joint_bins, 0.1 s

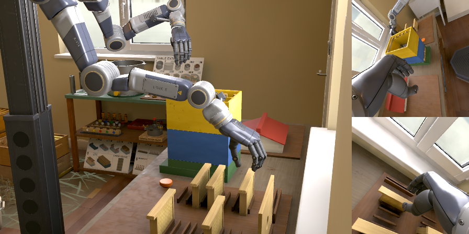R joints 9 33 3 47 -1 -39 4, 648 -292 146, 7 5 -100, 97 -25 6, 34, tips 15 22 125, 21 71 126, 4 71 126, -13 71 122, -28 73 109. L joints 77 47 -63 93 82 -101 -70, 402 313 349, 0 0 -100, -23 97 -1, 33, tips 15 -23 125, 21 -71 125, 4 -71 125, -12 -71 121, -27 -73 109. Torso joints 844. Base. Camera 557 -1384 605, -9 95 -28, 100 9 -2

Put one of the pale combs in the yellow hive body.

128 129 128 125 128 131 129 89 128 128 128 128 128 128 128 128 128 128 128 128 128 128 128 128 128 128 128 128 128 128 87 128 128 128 128 128 128 128 128 128 128 128 128 128 128 128 128 128 128 128
